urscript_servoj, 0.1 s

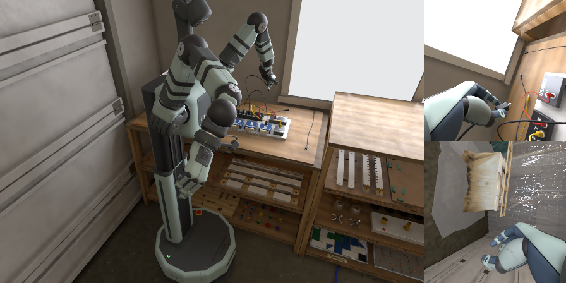R joints 158 -6 -35 99 41 -38 -17, 354 -530 527, -55 -32 -77, 51 -86 0, 11, tips 13 22 104, 13 56 105, 6 37 62, -8 34 55. L joints 152 19 -52 129 20 15 24, 221 595 288, -22 16 -96, -19 -97 -12, 1, tips 13 -30 104, 13 -50 106, 6 -37 53, -9 -36 47. Torso joints 840. Base. Camera 641 -902 996, -39 71 -58, 89 46 -3
servoj([2.7620, -0.1105, -0.6124, 1.7229, 0.7185, -0.6689, -0.2940]) # right
rq_move(219) # right
set_thumb([0.013, 0.022, 0.104]) # right
set_index([0.013, 0.056, 0.105]) # right
set_middle([0.006, 0.037, 0.062]) # right
set_ring([-0.008, 0.034, 0.055]) # right
servoj([2.6564, 0.3331, -0.9023, 2.2507, 0.3553, 0.2560, 0.4209]) # left
rq_move(252) # left
set_thumb([0.013, -0.030, 0.104]) # left
set_index([0.013, -0.050, 0.106]) # left
set_middle([0.006, -0.037, 0.053]) # left
set_ring([-0.009, -0.036, 0.047]) # left
set_torso([0.840])
set_base([0.000, 0.000, 0.0000])

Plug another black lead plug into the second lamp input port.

rq_move(220) # right
servoj([2.6264, 0.2928, -0.8853, 2.3289, 0.3771, 0.2751, 0.3804]) # left
rq_move(255) # left
set_thumb([0.013, -0.038, 0.101]) # left
set_index([0.014, -0.041, 0.103]) # left
set_base([0.000, 0.000, -0.0001])
